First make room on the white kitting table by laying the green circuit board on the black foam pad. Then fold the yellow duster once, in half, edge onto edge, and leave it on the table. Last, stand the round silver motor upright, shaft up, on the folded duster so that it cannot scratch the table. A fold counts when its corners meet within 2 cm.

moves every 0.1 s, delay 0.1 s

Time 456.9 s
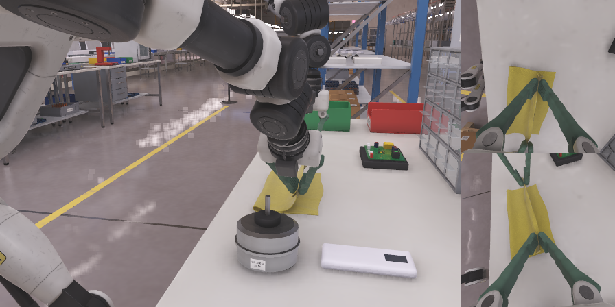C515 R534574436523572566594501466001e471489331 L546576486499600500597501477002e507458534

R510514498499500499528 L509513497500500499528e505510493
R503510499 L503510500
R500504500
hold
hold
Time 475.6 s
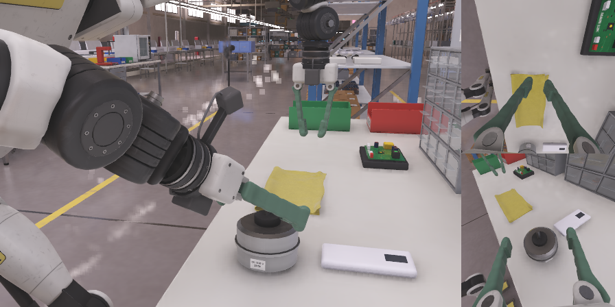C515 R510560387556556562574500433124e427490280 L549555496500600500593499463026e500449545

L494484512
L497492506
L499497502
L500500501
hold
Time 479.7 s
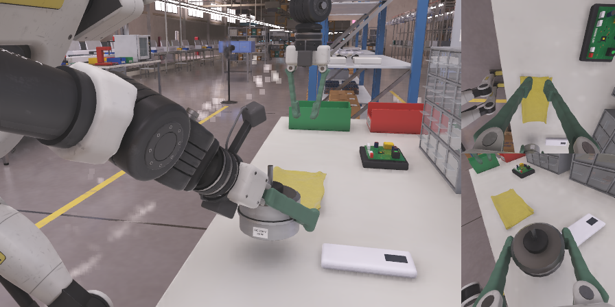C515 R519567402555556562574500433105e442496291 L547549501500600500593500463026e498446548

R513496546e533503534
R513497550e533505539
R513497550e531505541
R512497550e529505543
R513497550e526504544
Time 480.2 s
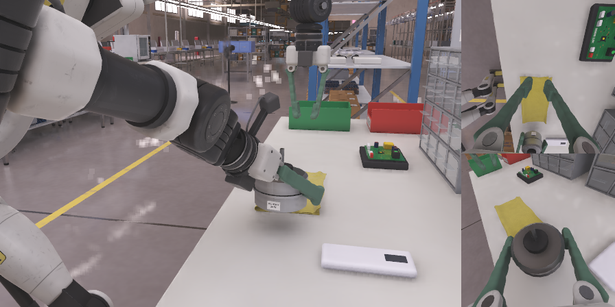C515 R527567428555556562574500433105e459500311 L547549501500600500593500463026e498446548

R513496550e523503545
R513496550e521502547
R512497550e518502548
R512498549e515503549
R512500545e511504546
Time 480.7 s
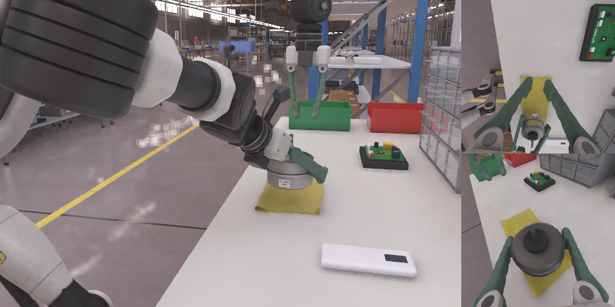C515 R536567456555556562574501433105e470503337 L547549501500600500593500463026e498446548

R510505537e507506540
R505511521e502508526
R501517506e499509512
R499516498e498509504
R499511498e499506503
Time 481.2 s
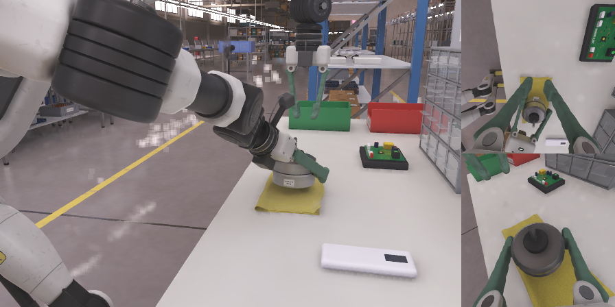C515 R539574467555556562574500433105e471508349 L547549501500600500593500463026e498446548

R499504499e500502502
hold
hold
hold
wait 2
R499497498
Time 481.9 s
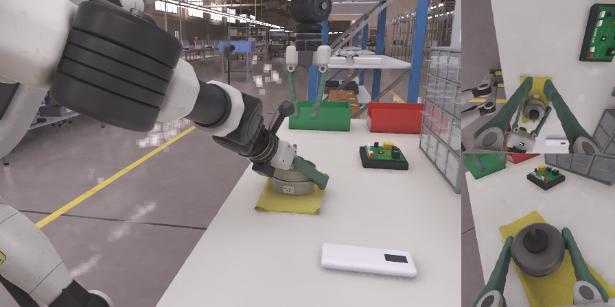C515 R539576467555556562574500433105e471508350 L547549501500600500593500463026e498446548

hold
hold
R499498500
hold
R499500500500500500515
hold
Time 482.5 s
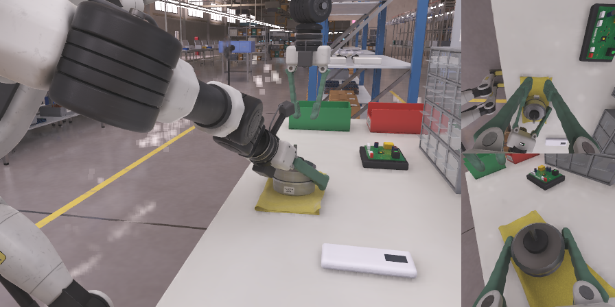C515 R539576466555556562574500433105e471509349 L547549501500600500593500463026e498446548

hold
hold
hold
hold
R499499499
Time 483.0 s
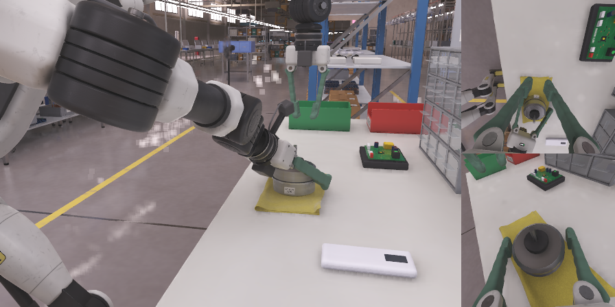C515 R539576466555556562574500433121e471508349 L547549501500600500593500463026e498446548

R495489495
R491477489
R485467482
R481462476
R477462473e498474465
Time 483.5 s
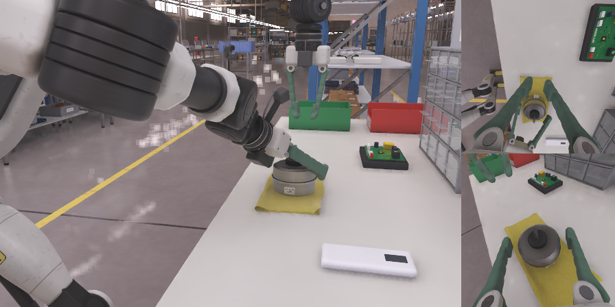C515 R534565461556556562574500433121e471501338 L547549501500600500593500463026e498446548

R476466472
R480473477
R486481483
R492491491
hold
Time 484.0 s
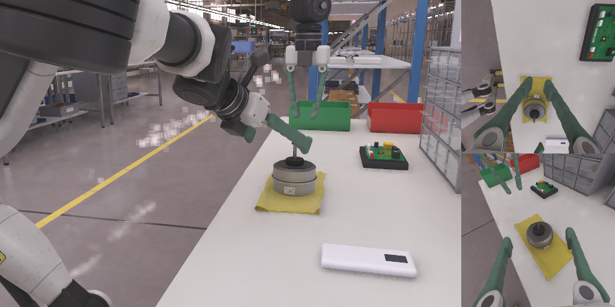C515 R523550449556556562574500433121e468493325 L546549501500600500593500463026e498446548

R500500501
hold
hold
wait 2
R501501501
hold
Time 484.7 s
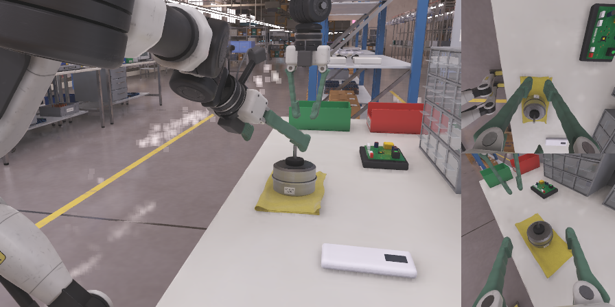C515 R523550449555556562574500433121e468493326 L547549501500600500593500463026e498446548

hold
hold
L500500500500500500540
L500500500500500500540
L500500500500500500540
L500500500500500500540
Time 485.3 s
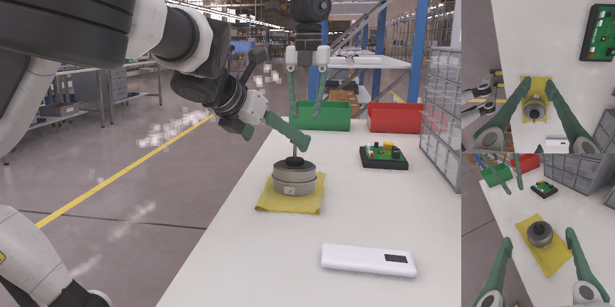C515 R523550449555556562574500433121e468493326 L547549501500600500593500463039e498446548

L500500500500500500540
L500500500500500500540
L500500500500500500540
L500500500500500500533
hold
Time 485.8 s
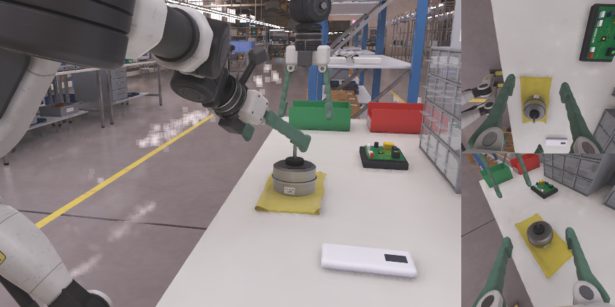C515 R523550449555556562574500433121e468493326 L547549501500600500593500463117e498446548

hold
hold
hold
hold
hold
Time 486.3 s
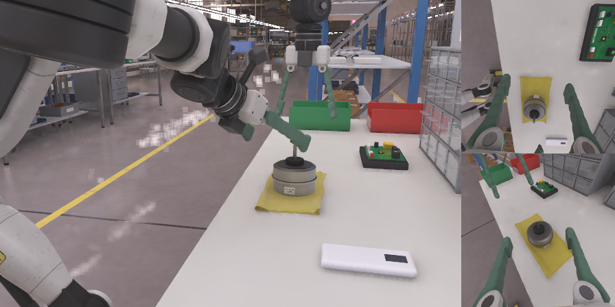C515 R523550449555556562574500433121e468493326 L547549501500600500593500463121e498446548

hold
hold
hold
hold
hold
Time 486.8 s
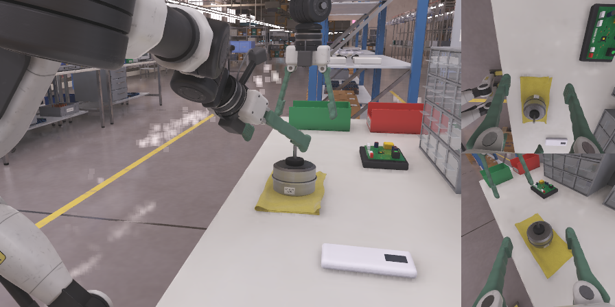C515 R523550449555556562574500433121e468493326 L547549501500600500593500463121e498446548

done
